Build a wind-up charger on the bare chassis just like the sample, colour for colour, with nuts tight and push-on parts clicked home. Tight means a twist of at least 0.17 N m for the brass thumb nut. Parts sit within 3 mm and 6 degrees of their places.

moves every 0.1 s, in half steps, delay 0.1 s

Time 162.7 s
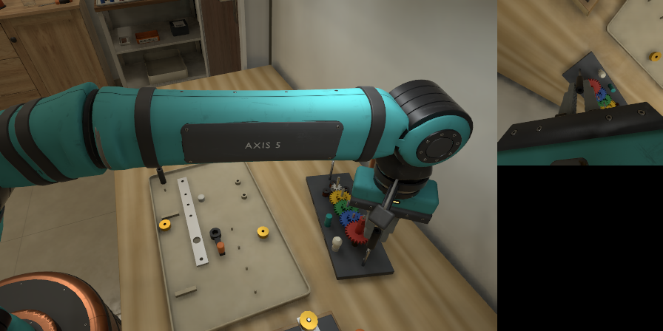C543 R550618329500600500406500534014

R498500501
hold
hold
R498512501
R497528499
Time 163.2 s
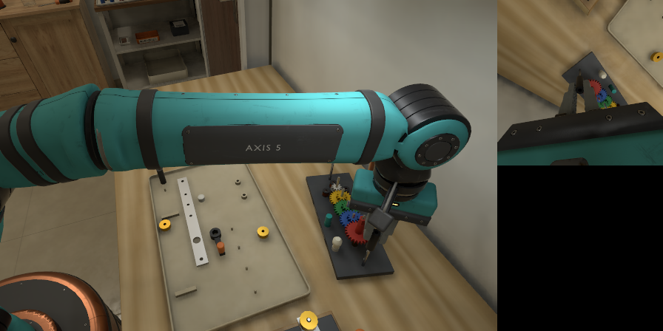C543 R550619329500600500406500534014

R497548499
R499560498
R500564500
R500560500
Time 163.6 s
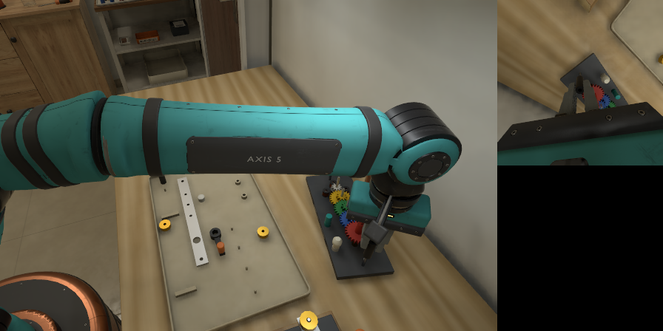C543 R550626328499600500406499534014

R498548501
R498534501
R496520501
hold
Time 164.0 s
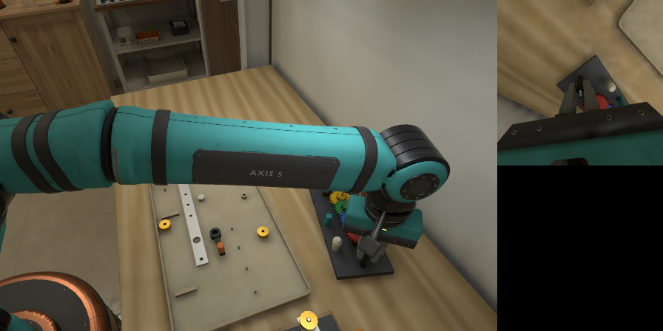C543 R550634328500600500406500534014

hold
hold
R497504499501500502514
R497504499501500502507
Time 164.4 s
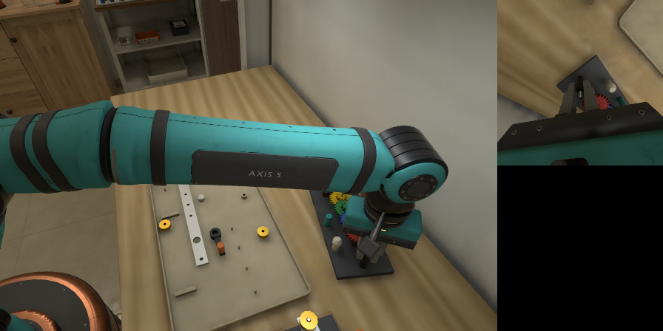C543 R550634328500600500406500534016

hold
hold
hold
hold
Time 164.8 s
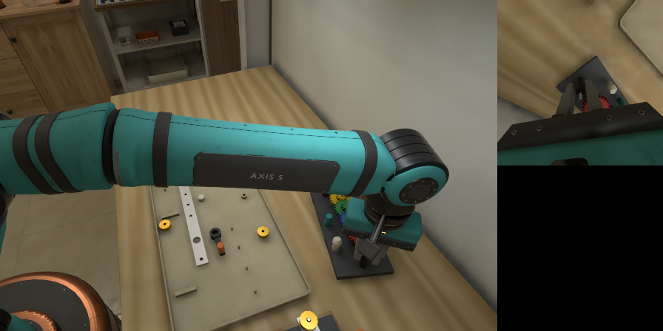C543 R550635328499600500406499534021

hold
R498478501
R496456501
R494426502
R487408505
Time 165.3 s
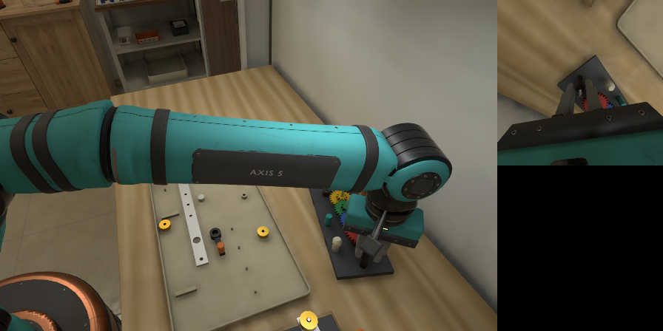C543 R550631328499600500406499534021

R456408520
R421422539
R393448556
R381472566500500500504
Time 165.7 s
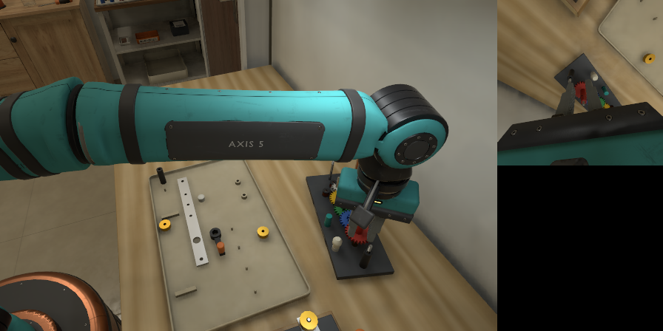C543 R541617333500600500406500534021

R378490567
R374496571500500500500
R374498571500500500497
R375500572
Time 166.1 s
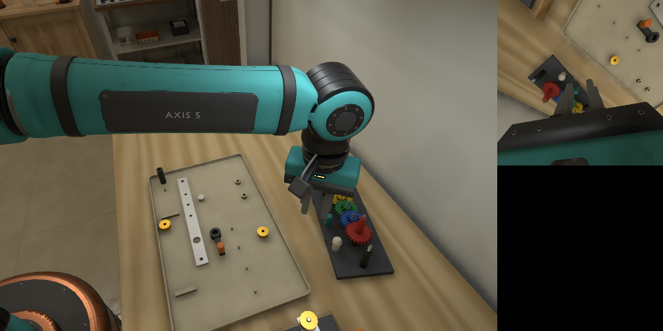C543 R524616343500600500406500534024

R376504570
R376506568
R372506569
R371508572
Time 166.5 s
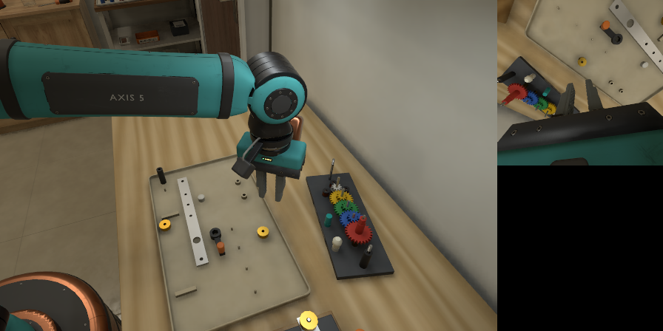C543 R502618355500600499406500534022

R370508575500500500504
R371508574
R371506574
R373506573503500501497
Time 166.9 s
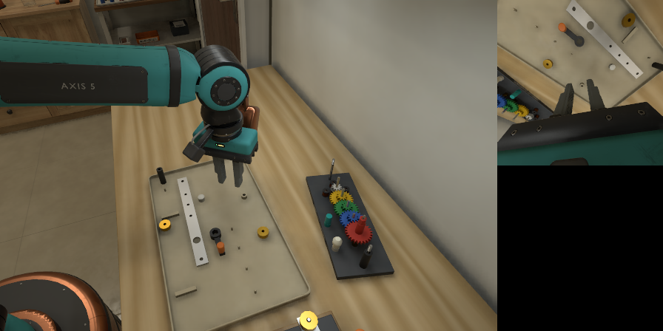C543 R484619366500600499406500534026

R371504574
R368504571
R368506571
R369512568
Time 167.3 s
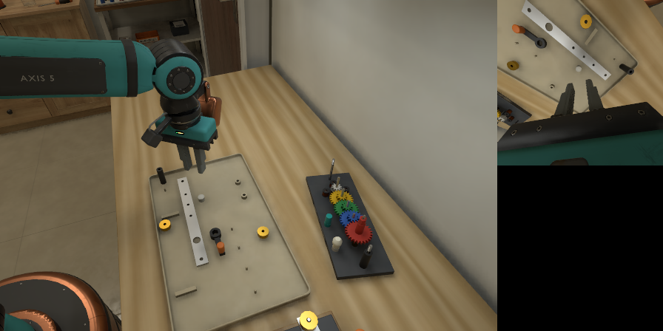C543 R461620379500600500406500534023

R378524563
R390534554
R419540540
R445540524
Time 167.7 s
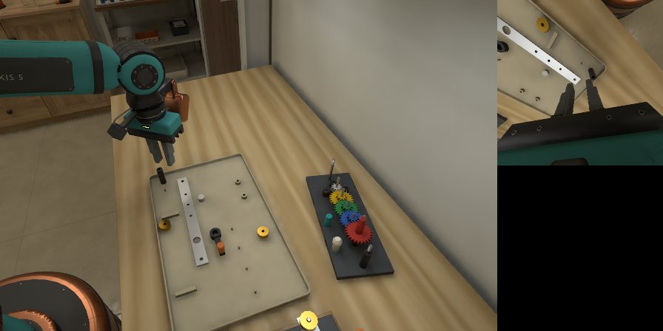C543 R445624388500600500406500534023

R472530512
hold
R494504500
hold
